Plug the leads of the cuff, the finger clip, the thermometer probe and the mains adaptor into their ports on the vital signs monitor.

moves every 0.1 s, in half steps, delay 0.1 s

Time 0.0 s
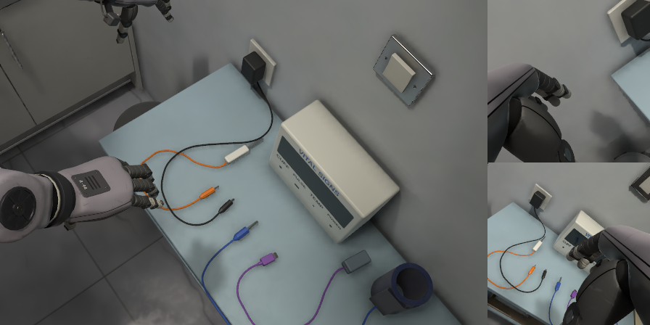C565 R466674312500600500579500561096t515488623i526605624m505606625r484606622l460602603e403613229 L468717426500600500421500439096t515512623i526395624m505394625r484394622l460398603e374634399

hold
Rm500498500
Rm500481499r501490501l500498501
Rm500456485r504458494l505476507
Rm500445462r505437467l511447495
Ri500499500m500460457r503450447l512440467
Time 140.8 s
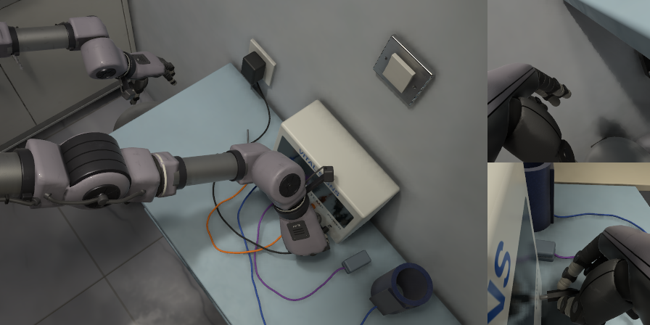C565 R562745322538588526523519404000t512538623i521557625m505545563r488543556l472540551e461671322 L467780426500600500421500439096t515512623i526395624m505394625r484394622l460398603e374696399

R506494510502502499500
R505496511e509476511
hold
Rt511525489
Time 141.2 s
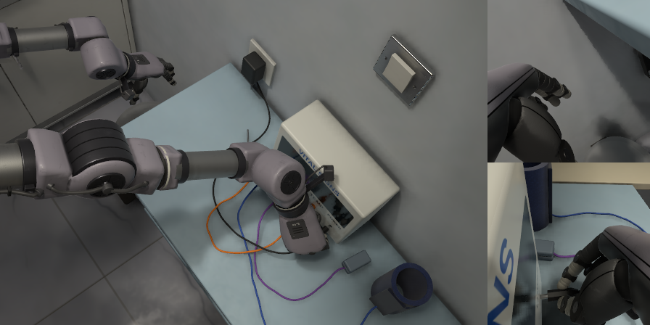C565 R562744322539589526521519404000t512539623i521558625m505545563r488543556l472540551e464666325 L467780426500600500421500439096t515512623i526395624m505394625r484394622l460398603e374697399

hold
hold
R508496505501498497500e488526491
R506496501501496497500t510523490i498475488
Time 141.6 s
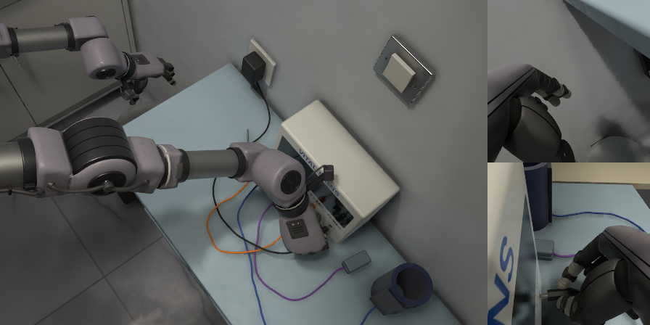C565 R562744322539589526521519404000t513538623i521557625m505545563r488543556l472540551e464665325 L467780426500600500421500439096t515512623i526395624m505394625r484394622l460398603e374697399

R499496498502496499500t510523490i498476488
R494498494502494499500t509522491i498477489
R492498491500494500500t508522491
R493500488500496500500t507522491i498478490
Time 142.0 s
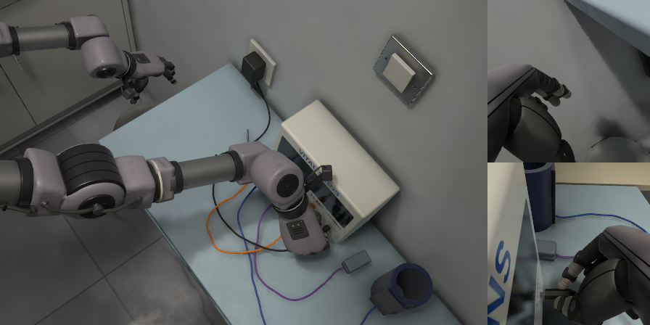C565 R561744322539588528525519405000t516536624i521557625m505545563r488543556l472540551e458677320 L468779427500600500421500439096t515512623i526395624m505394625r484394622l460398603e374697399

R493502488500496500500
R495500491500496500500
R498500497t505522491
hold
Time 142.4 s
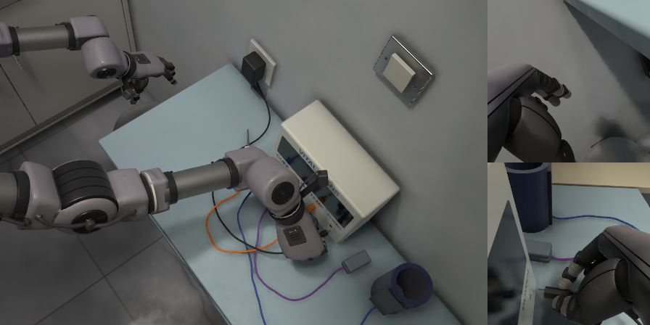C565 R560744320538588529528519406000t517536624i521557625m505545563r488543556l472540551e455682316 L468779426500600500421500439096t515512623i526395624m505394625r484394622l460398603e374697399

Rt504521491
hold
hold
L500504500
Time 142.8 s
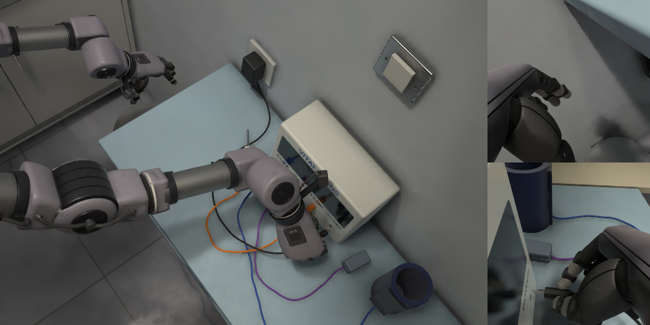C565 R560744320538588529528519406000t517536624i521557625m505545563r488543556l472540551e455682316 L468779426500600500421500439096t515512623i526395624m505394625r484394622l460398603e374697399

R500498500e498512497 L500510500e501508502
Re496522493 L501514502e500518500
Re498530492 L500522500e499524498
Re498532492 L500526500e499528498
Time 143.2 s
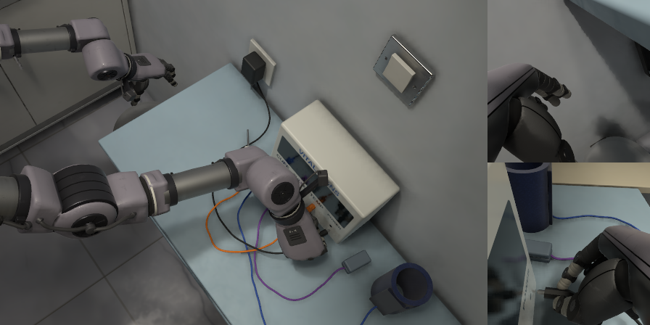C565 R560744320538588529528519406000t517536624i521557625m505545563r488543556l472540551e455685315 L468782426500600500421500439096t515512623i526395624m505394625r484394622l460398603e374698399

Re498538492 L500530500e499534498
Re499540491 L500536500e499538498
Rt503522491i498479490e500540493 L500538500e500538500
Re500540493 L500538500e500538500
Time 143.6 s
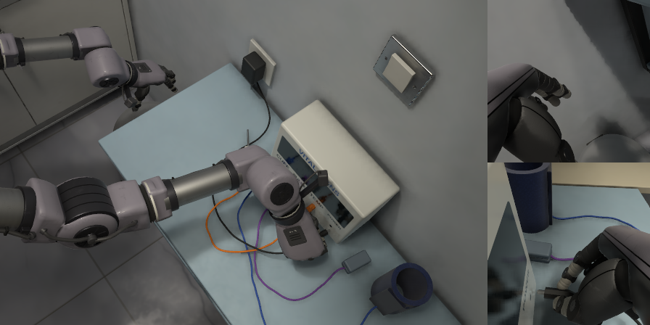C565 R560744320538588529528519406000t517536624i521557625m505545563r488543556l472540551e454693313 L468790426500600500421500439096t515512623i526395624m505394625r484394622l460398603e374705399

Re501538494 L500540500e501538502
Re504536495 L500540500e501538502
Re504536495 L500538500e500540500
Re505536497 L500536500e499542498
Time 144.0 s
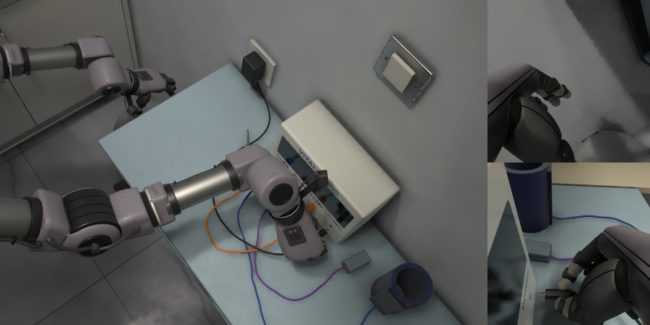C565 R560744320538588529528519406000t515537624i521557625m505545563r488543556l472540551e455702312 L468799426500600500421500439096t515512623i526395624m505394625r484394622l460398603e374714400

Re505528497 L500530500e499536498
Re503524498 L502526499e500528500
R500502500e504518500 L502522499e500522500
L500516500e500516500
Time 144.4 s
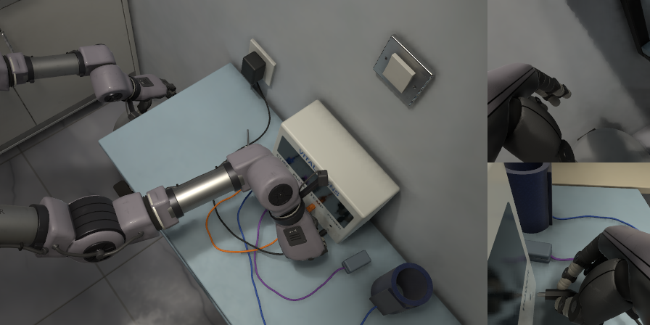C565 R560744320538588529528519406000t515537624i521557625m505545563r488543556l472540551e455708311 L468805426500600500421500439096t515512623i526395624m505394625r484394622l460398603e374722399

R500502500 L500510500
hold
hold
hold
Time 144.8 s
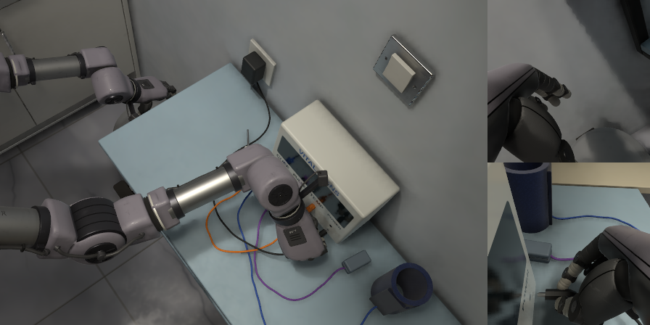C565 R560744320538588529528519406000t515537624i521557625m505545563r488543556l472540551e456710311 L468807426500600500421500439096t515512623i526395624m505394625r484394622l460398603e374723399

hold
R501500502t506523490i498477488
R502500503t506525489i498475487
R503500505t507526489
R503502505i498475487
R505500504502500499500
